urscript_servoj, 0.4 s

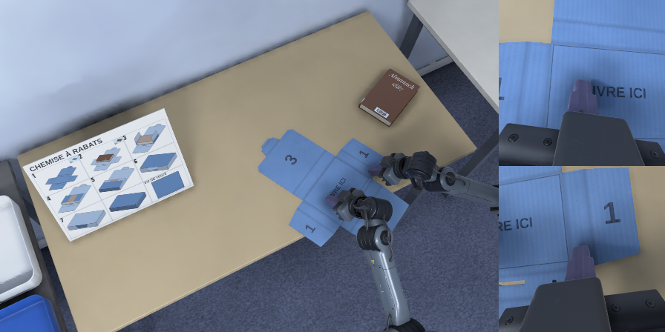R joints 12 10 -23 115 15 -92 11, 542 -158 20, 55 0 -84, 0 -100 0, 0. L joints 30 7 -38 95 -22 -79 53, 607 8 20, 64 -10 -76, -16 -99 0, 0. Torso joints 309. Base. Camera 499 638 1520, 24 -35 -90, -83 -55 0
servoj([0.2045, 0.1819, -0.4094, 2.0129, 0.2593, -1.5982, 0.1917]) # right
rq_move(255) # right
servoj([0.5270, 0.1288, -0.6673, 1.6649, -0.3821, -1.3720, 0.9318]) # left
rq_move(255) # left
set_torso([0.309])
set_base([0.000, 0.000, 0.0000])

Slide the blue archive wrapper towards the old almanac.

servoj([0.0388, 0.2102, -0.2616, 2.1900, 0.2807, -1.6757, 0.1044]) # right
servoj([0.5452, 0.0695, -0.8343, 1.6812, -0.3045, -1.4761, 1.0128]) # left
set_base([0.000, 0.000, 0.0001])
